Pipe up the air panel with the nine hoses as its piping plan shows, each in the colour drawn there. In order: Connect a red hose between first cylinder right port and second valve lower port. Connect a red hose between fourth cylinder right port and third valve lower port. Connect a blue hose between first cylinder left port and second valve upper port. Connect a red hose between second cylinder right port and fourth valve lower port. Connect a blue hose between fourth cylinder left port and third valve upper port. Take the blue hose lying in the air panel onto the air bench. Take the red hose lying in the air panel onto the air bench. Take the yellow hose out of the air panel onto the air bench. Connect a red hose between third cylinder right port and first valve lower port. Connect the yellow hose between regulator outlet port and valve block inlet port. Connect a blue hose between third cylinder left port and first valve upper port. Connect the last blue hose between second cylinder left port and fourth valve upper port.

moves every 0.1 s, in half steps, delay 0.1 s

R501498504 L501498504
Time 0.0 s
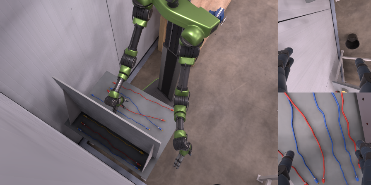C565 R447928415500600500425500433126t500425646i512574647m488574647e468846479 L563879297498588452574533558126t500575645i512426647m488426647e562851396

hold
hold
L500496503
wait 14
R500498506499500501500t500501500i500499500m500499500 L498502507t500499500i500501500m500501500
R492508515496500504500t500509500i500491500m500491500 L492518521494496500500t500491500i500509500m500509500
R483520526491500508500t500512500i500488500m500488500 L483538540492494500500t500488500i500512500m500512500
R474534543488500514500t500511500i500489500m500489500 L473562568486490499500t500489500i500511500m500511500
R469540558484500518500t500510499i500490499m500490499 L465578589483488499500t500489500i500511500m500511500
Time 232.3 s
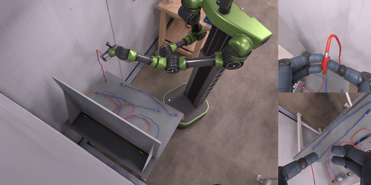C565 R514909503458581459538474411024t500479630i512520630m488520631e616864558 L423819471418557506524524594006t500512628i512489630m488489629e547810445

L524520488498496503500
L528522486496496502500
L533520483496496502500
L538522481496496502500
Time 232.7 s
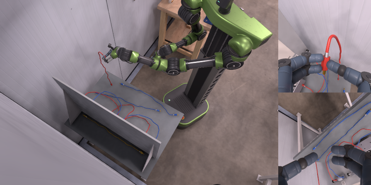C565 R514909503458581459538474411024t500479630i512520630m488520631e616864558 L426823469417556504521525594006t500512628i512489630m488489629e549817445

L543522477499494502500
L547520476499494502500
L552518472499496502500
L559518470498496503500
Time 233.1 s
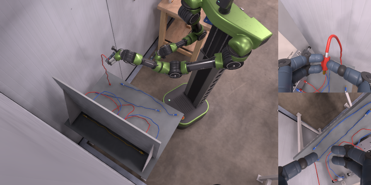C565 R514909503458581459538474411024t500479630i512520630m488520631e616864558 L432827466417556501519527595006t500512628i512489630m488489629e554827444

L565520465
L575520459496496502500
L584522454
L592524450497496500500
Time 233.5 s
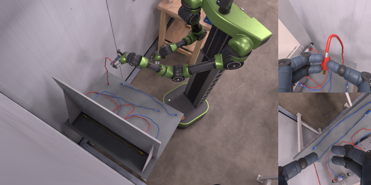C565 R514909503458581459538474411024t500479630i512520630m488520631e616864558 L441830461416554498517528594006t500512628i512489630m488489629e560837442

L597530446
L601534444498496499500
L605540442
L609546441498498496500
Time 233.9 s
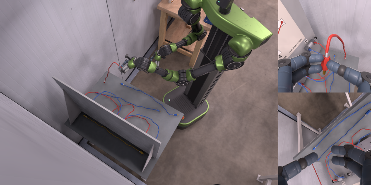C565 R514909503458581459538474411024t500479630i512520630m488520631e616864558 L456835453416554496515530594006t500512628i512489630m488489629e570849438

L611552439498498496500
L612556437498498493500
L612562437498498493500
L612568437497498490500
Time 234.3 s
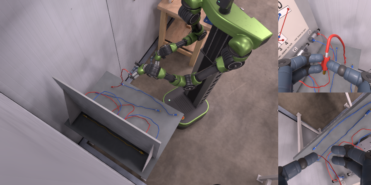C565 R515909503458581459538474411024t500479630i512520630m488520631e616864558 L475844442417556494514530594006t500512628i512489630m488489629e587862434

L612574440499498489500
L609576441499498489500
L609582441498498486500
L605584442498500486500
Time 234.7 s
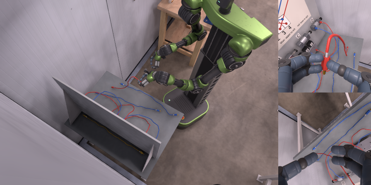C565 R515909503458581459538474411024t500479630i512520630m488520631e616864558 L490854433420560493515531594006t500512628i512489630m488489629e599868432

L603588443497500485500
L601590444498500483500
L599596448499500482500t500486493m500516488
L596598448499500482500
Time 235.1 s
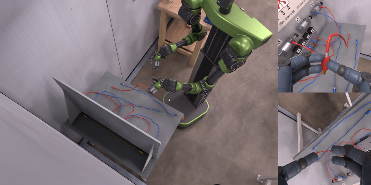C565 R515909503458581459538474411024t500479630i512520630m488520631e616864558 L506868424425566492517530594006t500512628i512489630m488489629e614873432

L592602450498500480500
L591604451499500479500
L587606453498500476500
L584608454498498476500
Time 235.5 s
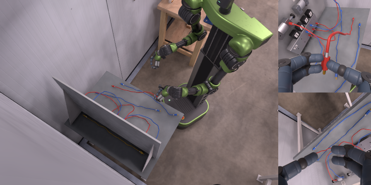C565 R515909503458581459538474411024t500479630i512520630m488520631e616864558 L521884416432573492521529593006t500512628i512489630m488489629e627876434

L580610456498500476500
L577612459500500474500
L573612461498500473500
L569614463498500473500
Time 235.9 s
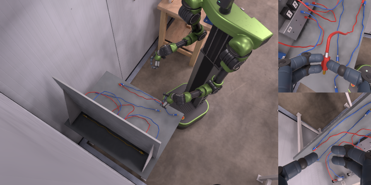C565 R515909503458581459538474411024t500479630i512520630m488520631e616864558 L534902408442581492524527593006t500512628i512489630m488489629e634876437

L565612465498500473500
L561612467499500472500
L557610469501500473500
L553608470501500473500
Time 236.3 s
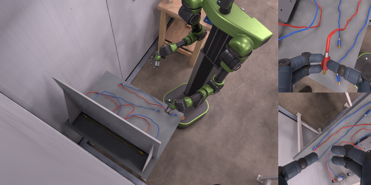C565 R515909503458581459538474411024t500479630i512520630m488520631e616864558 L545921402455589492528523593006t500512628i512489630m488489629e636876438

L549604472501500473500
L545600474501500473500
L540594478501500473500
L536588480501500476500
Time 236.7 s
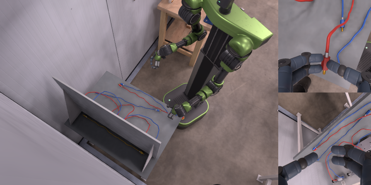C565 R515909503458581459538474411024t500479630i512520630m488520631e616864558 L553938398469595492531518593006t500512628i512489630m488489629e634876437

L531582483501500476500
L525576487502500478500
L520566490502500481500
L516556492502500484500
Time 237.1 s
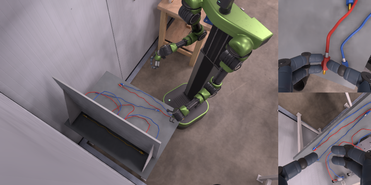C565 R515909503458581459538474411024t500479630i512520630m488520631e616864558 L559954394483598494533512593006t500512628i512489630m488489629e628876432

L512544494503500487500
L509532495503500490500
L507518498503500492500
hold
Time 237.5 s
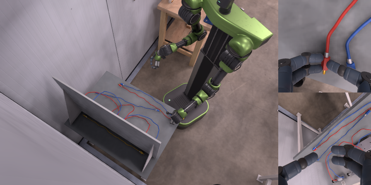C565 R515909503458581459538474411024t500479630i512520630m488520631e616864558 L561961393490599495534508594006t500512628i512489630m488489630e624875429

hold
hold
hold
L502500501
hold
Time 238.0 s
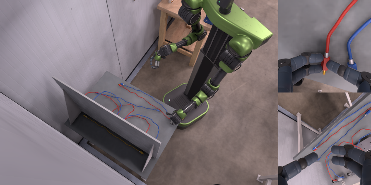C565 R515909503458581459538474411024t500479630i512520630m488520631e616864558 L561961393491600496534507594006t500512628i512489630m488489629e624875429

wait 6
Lt500490496i500514489m500512492
Lt500497499i500505497m500504498
Lt500501500i500499500m500499500
Lt500503500i500498500m500498500
Lt500504500i500497500m500497500
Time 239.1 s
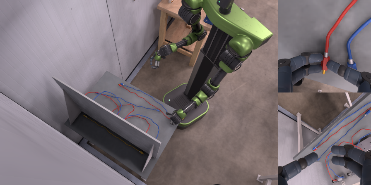C565 R515909503458581459538474411024t500479630i512520630m488520631e616864558 L561961393491600496534507594007t500512628i512488630m488488630e624875429

Lt500505501i500495500m500495500
L500498500t500507501i500492500m500494500
hold
Li500496501
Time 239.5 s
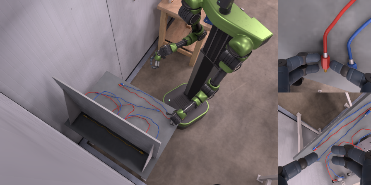C565 R515909503458581459538474411024t500479630i512520630m488520631e616864558 L561961393491600496534507594019t500519629i512482630m488483630e624875429

Lm500498501
hold
Li500501500
hold
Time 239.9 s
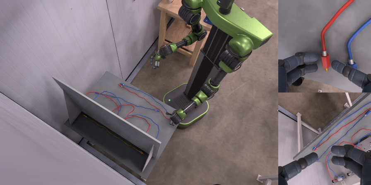C565 R515909503458581459538474411024t500479630i512520630m488520631e616864558 L561961393491600496534507594024t500521629i512479631m488480631e623875428

L503496502
L503490502
L503476502
L505462504499502502500
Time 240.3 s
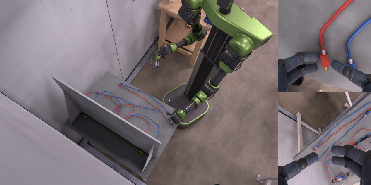C565 R515909503458581459538474411024t500479630i512520630m488520631e616864558 L561960393491600496534507594024t500521629i512480631m488480631e624875429

L510452513495508504500
L516444525488514506500
L522432540483524509500
L527422554476530512500
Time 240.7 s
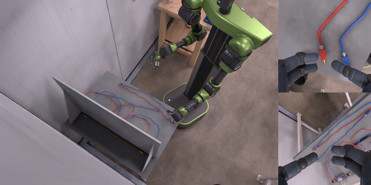C565 R515909503458581459538474411024t500479630i512520630m488520631e616864558 L562953395489599493539511592024t500521629i512480631m488480631e628876432

L531416565473534515500
L529416570473536515500
L528418575473536515500
L526420578473536515500
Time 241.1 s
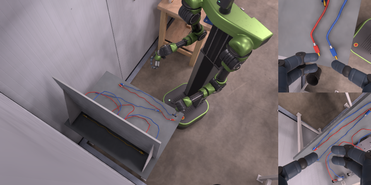C565 R515909503458581459538474411024t500479630i512520630m488520631e616864558 L567938406478596481555529579024t500521629i512480631m488480631e645876443

L525424582472536516500
L521426587472536516500
L520430592473538515500
L518434595473536515500
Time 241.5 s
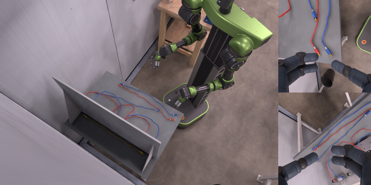C565 R515909503458581459538474411024t500479630i512520630m488520631e616864558 L569927418467590472565543563024t500521629i512480631m488480631e657874445

L516442591475534513500
L512450583477530513500
L507460566483524509500
L504472551488518509500
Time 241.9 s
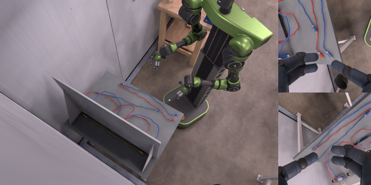C565 R515909503458581459538474411024t500479630i512520630m488520631e616864558 L571918432455583467571555544024t500521629i512480631m488480631e669871438

L501482531
L502492517498506503500
hold
hold
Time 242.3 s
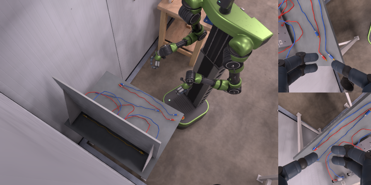C565 R515909503458581459538474411024t500479630i512520630m488520631e616864558 L572915437451581467572559537024t500521629i512480631m488480631e670870432

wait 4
L497502500
hold
L497502500
hold
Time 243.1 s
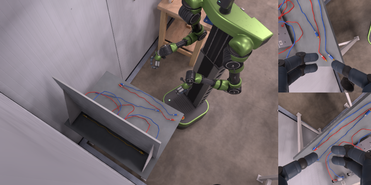C565 R515909503458581459538474411024t500479630i512520630m488520631e616864558 L571915437451581467572559537024t500521629i512480631m488480631e670870432

hold
hold
B499505498
B498515493
B497527488
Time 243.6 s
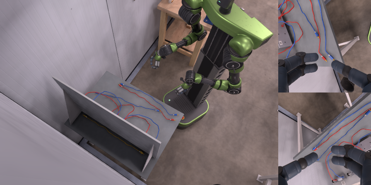C565 R515909503458581459537474411024t500479630i512520630m488520631e617864557 L571915437451581467572559537024t500521629i512480631m488480631e670870431

B496538484
B495548481
B495555477
B495560475
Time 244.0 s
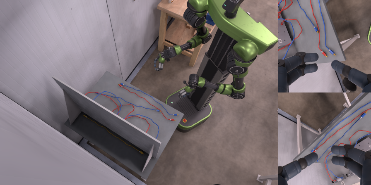C565 R527909494456581461533474409024t500479630i512520630m488520631e633864541 L579915425449581470574559533024t500521629i512480631m488480631e679870412

B494562474
L496500502 B494561474
B495559474
B495554476
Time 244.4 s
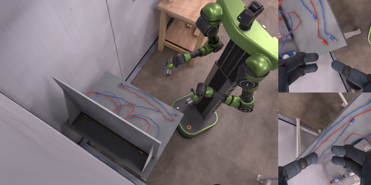C565 R541908482453581465526474407024t500479630i512520630m488520631e648864524 L589915410447580474576559528024t500521629i512480631m488480631e686870392

B495547480
B496538484
B497528488
B498516493
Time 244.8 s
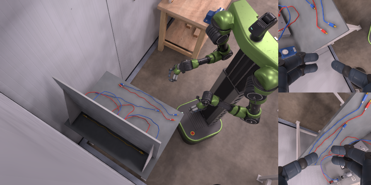C565 R553908470451581468521475405024t500479630i512520630m488520631e662864506 L596916395445580477577559523024t500521629i512480631m488480631e692870372

B500507496
B502508494
B504518488
B506530480
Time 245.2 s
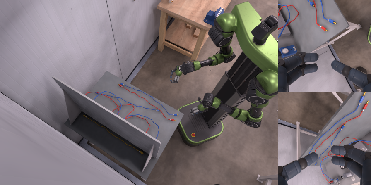C565 R555909468451581468519474405024t500479630i512520630m488520631e666864500 L597915393445580478578559521024t500521629i512480631m488480631e692870366

B508540473
B510548467
B512555463
B513559460
